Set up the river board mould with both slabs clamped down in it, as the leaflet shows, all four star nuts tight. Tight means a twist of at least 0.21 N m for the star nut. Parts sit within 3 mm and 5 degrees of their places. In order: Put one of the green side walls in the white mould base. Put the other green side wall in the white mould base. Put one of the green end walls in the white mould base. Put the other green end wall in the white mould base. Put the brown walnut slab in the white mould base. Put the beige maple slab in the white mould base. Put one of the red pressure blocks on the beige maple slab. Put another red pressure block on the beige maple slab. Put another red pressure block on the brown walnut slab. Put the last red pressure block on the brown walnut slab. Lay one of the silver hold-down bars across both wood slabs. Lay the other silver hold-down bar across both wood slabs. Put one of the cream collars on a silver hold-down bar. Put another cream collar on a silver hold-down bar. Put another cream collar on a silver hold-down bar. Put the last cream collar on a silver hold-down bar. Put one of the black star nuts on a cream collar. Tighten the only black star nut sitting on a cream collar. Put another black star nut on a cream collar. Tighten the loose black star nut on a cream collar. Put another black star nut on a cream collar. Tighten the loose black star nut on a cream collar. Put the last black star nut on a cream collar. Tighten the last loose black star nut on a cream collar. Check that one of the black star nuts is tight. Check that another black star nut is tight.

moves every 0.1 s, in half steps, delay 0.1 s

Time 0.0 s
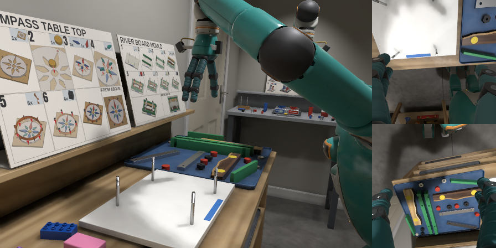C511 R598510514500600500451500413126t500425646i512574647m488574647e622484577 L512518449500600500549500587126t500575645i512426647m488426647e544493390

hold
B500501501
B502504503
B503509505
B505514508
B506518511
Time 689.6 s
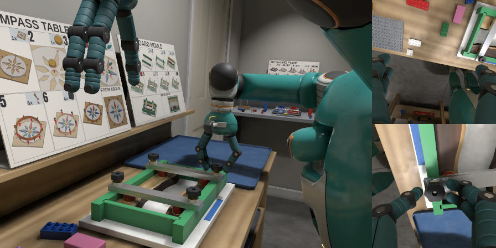C511 R525564446500600500411500545034t500475646i512525647m488526646e544516517 L477505352500600500521500598126t500575645i512426647m488426647e526481307

Rt500506500i500495500m500496500
Rt500506500i500495500m500496500
Rt500500499i500495500m500496500
Ri500499500m500496500
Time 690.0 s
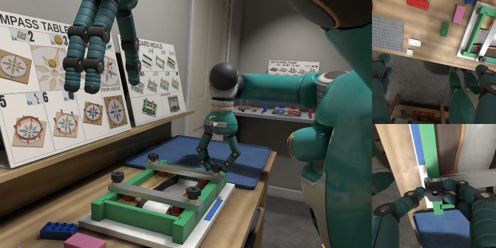C511 R525564446500600500411500545026t500479646i512521647m488522646e544516517 L477505352500600500521500598126t500575645i512426647m488426647e526481307

Rm500499500
Rt500516495i500490497m500493498
Rt500528488i500481493m500484494
Rt500528488m500483493
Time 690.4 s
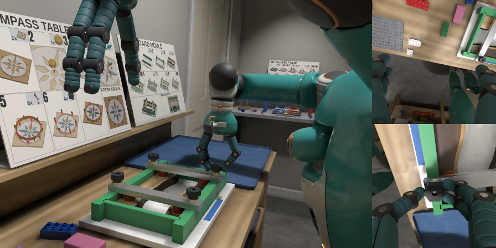C511 R525565446500600500411500545023t500479645i512520647m488520646e544516517 L477505352500600500521500598126t500575645i512426647m488426647e526481307

Rt500527488i500480492m500482493
R498500501500502500500t500531484i500476489m500478491
R498500501500508500500t500533482i500473488m500476490
R498500501500512500500
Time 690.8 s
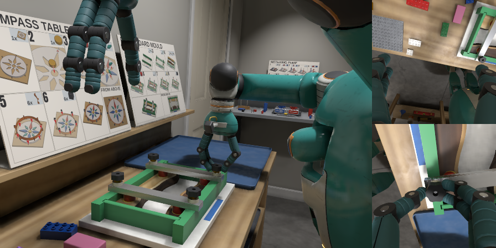C511 R525565446500600500411500546021t500481645i512519646m488519646e544516517 L477505352500600500521500598126t500575645i512426647m488426647e526481307

R498498501500512500500
R498498501500512500500
R498500501500512500500
R498500501500512500500
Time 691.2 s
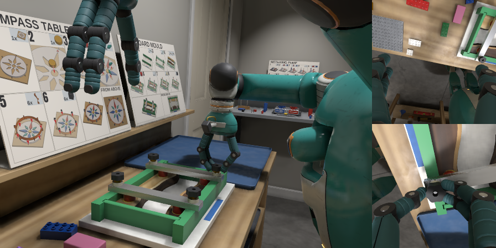C511 R525565445500600500415500553021t500481645i512519646m488519646e544516517 L477505352500600500521500598126t500575645i512426647m488426647e526481307

R501500502500512500500
R501500502500512500500
R501500502500512500500e501492502
R501500502500512500500
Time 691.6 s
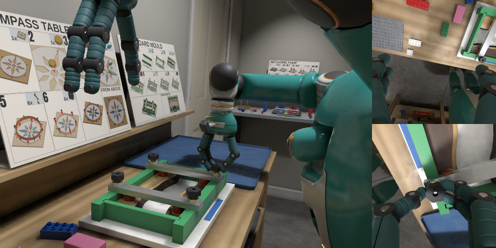C511 R525565445500600500420500560020t500482645i512519646m488519646e544516517 L477505352500600500521500598126t500575645i512426647m488426647e526481307

R501500502500512500500
R499500503500510500500
R499500503500508500500
R501500502500508500500
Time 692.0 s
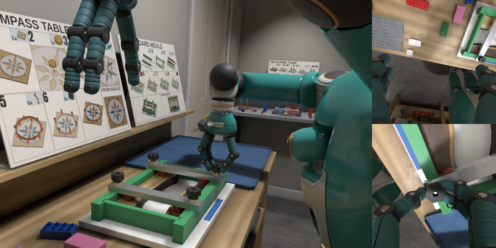C511 R525565445500600500425500566020t500482645i512518646m488519646e544515518 L477505351500600500521500598126t500575645i512426647m488426647e526481307

hold
R501500502500504500500
R501500502500506500500
hold
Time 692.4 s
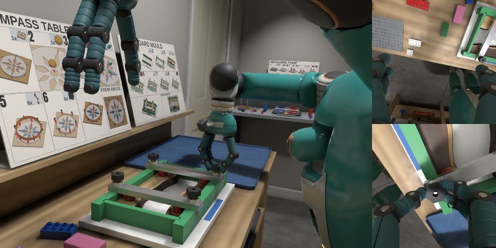C511 R525565445500600500427500568020t500482645i512518646m488519646e544515518 L477505351500600500521500598126t500575645i512426647m488426647e526481307

Ri500475489m500475489
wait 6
R501500502500506500500
R501500502500512500500
R501500502500512500500
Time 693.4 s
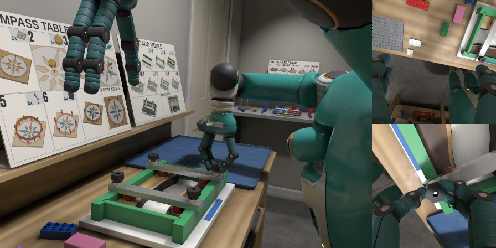C511 R525565445500600500428500570020t500482645i512518646m488519646e544515518 L477505351500600500521500598126t500575645i512426647m488426647e526481307

R501500502502512499500
R501498502502512499500
R501498502500512500500
R501500502500512500500
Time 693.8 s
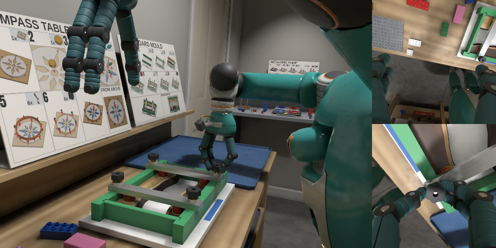C511 R525565445500600500433500574020t500482645i512518646m488519646e543515517 L477505351500600500521500598126t500575645i512426647m488426647e526481307

R501498502500512500500
hold
hold
hold
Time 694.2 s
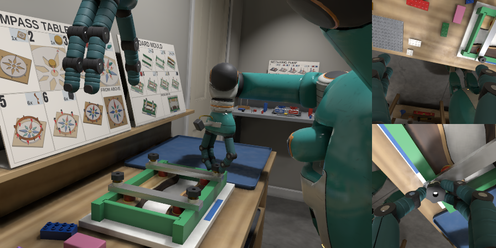C511 R524565445500600500438500579020t500482645i512518646m488519646e544515517 L477505351500600500521500598126t500575645i512426647m488426647e526481307

Rt500517493i500487495m500487495
Rt500501500i500499500m500499500
Rt500498500i500501500m500501500
Rt500497500i500503500m500502500
R503500501t500497500i500503500m500503500
R503500501500502500500t500493500i500508500m500508500
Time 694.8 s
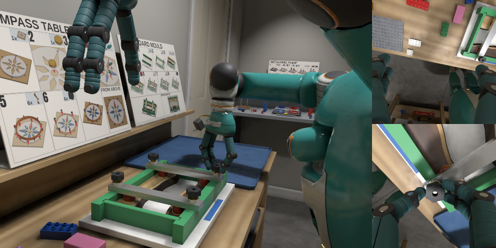C511 R525564445500600500439500579025t500479645i512520647m488521646e544515517 L477505352500600500521500598126t500575645i512426647m488426647e526481307

R500500500t500489500i500513500m500510500
hold
Ri500506500m500505500
hold
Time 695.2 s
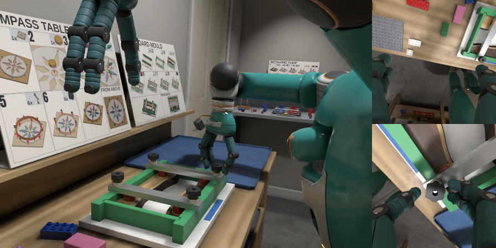C511 R525564446500600500440500580044t500469645i512531647m488530646e544515518 L477505352500600500521500598126t500575645i512426647m488426647e526481307

hold
hold
R502494499
R502488499t500499500m500501500
R500476500
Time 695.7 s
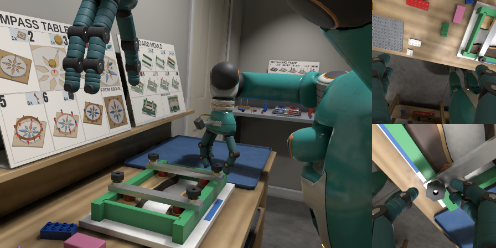C511 R525564445500600500440500580048t500467645i512533647m488532646e544514517 L477505352500600500521500598126t500575645i512426647m488426647e526481307

R498466501499498498500t500496500i500504500m500504500
R500454504499494498500m500504500
R500446509500486500500t500496500i500504500m500504500
R502450513500478500500t500493500i500506500m500507500
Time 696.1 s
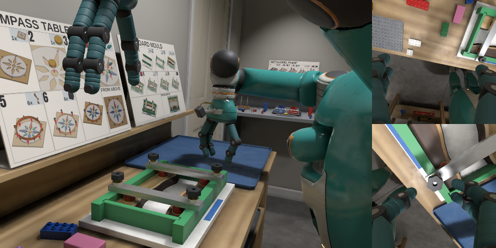C511 R525555446500600500437500578054t500464645i512535647m488535646e544510517 L477505352500600500521500598126t500575645i512426647m488426647e526481307

R507460514500470500500t500496500i500504500m500504500e512466510
R508468516502466499500t500491500i500509500m500510500
R506468517500466500500t500497500i500504500m500504500e515468512
R508468516499468498500t500490500i500511500m500511500
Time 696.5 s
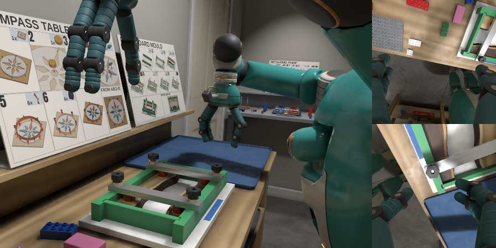C511 R526546449500600500421500561068t500457645i512542647m488542646e546504519 L477505352500600500521500598126t500575645i512426647m488426647e526481307

R508468516500468500500t500497500i500504500m500503500
R507470514500466500500t500489500i500511500m500511500e514474511
R509470513500466500500t500496500i500503500m500503500e519464511
R507468514500468500500t500489500i500511500m500511500
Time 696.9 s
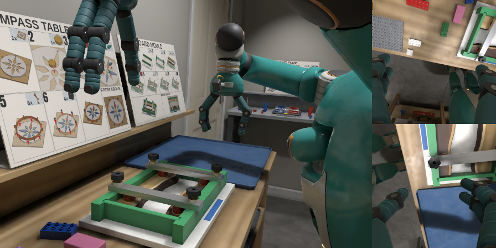C511 R528539453500600500408500538084t500449646i512550647m488550647e549498522 L477505352500600500521500598126t500575645i512426647m488426647e526481307

R506470515500468500500t500498500i500502500m500502500
R506470517500466500500t500490500i500510500m500510500e516478510
R508468516500466500500t500498500i500502500m500502500e521466510
R510468515500468500500t500490500i500510500m500510500
